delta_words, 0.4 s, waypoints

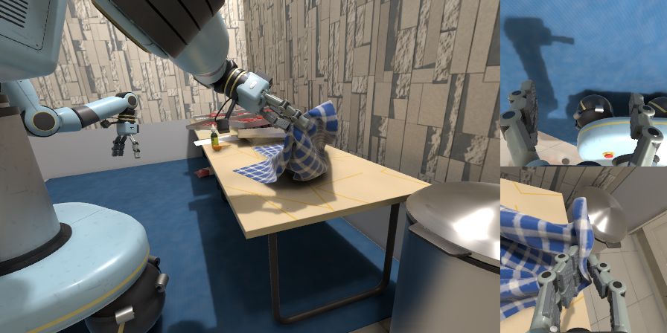R 99 91 501, 79 54 -29, 5 -53 -85, 5. L -531 263 1000, -11 97 -21, 88 0 -48, 104. Camera 582, -2 32 95, 100 7 0

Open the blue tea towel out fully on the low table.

R right 135 down 44 near 52 tipnear 11 cw 7 tipleft 3 close 1 L right 0
